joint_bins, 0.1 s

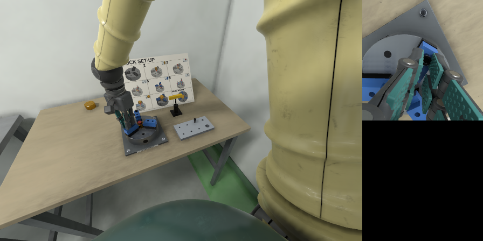R joints 157 -3 30 116 -11 -43 80, 584 41 125, -1 1 -100, 68 73 0, 11. Torso joints 530. Base. Head -21 44. Camera 127 -30 522, 67 -26 -69, -36 -93 0

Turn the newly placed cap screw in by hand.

132 122 124 130 141 131 148 0 129 128 128 128 128 128
